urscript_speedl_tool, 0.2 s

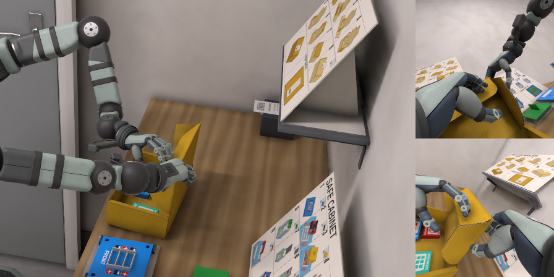R 4 847 1106, 9 87 49, 78 -37 51, 41, tips 12 13 105, 17 67 105, 3 66 105, -11 67 102. L -38 855 1165, 51 51 -69, -54 82 21, 52, tips 13 -6 104, 18 -72 106, 3 -69 105, -10 -76 102. Base. Camera 1812, 6 54 84, 99 -10 0

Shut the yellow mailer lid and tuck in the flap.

speedl(in_tool([0.000, 0.000, 0.000, 0.00, 0.00, 0.00]), a=5) # right
rq_move(128) # right
set_thumb([0.000, 0.000, 0.000]) # right
set_index([0.000, 0.000, 0.000]) # right
set_middle([0.000, 0.000, 0.000]) # right
set_ring([0.000, 0.000, 0.000]) # right
speedl(in_tool([0.026, 0.003, -0.039, -0.26, 0.03, -0.17]), a=5) # left
rq_move(87) # left
set_thumb([0.000, 0.000, 0.000]) # left
set_index([0.000, 0.000, 0.000]) # left
set_middle([0.001, -0.021, 0.005]) # left
set_ring([0.000, 0.009, -0.003]) # left
set_base([0.000, 0.000, 0.00])
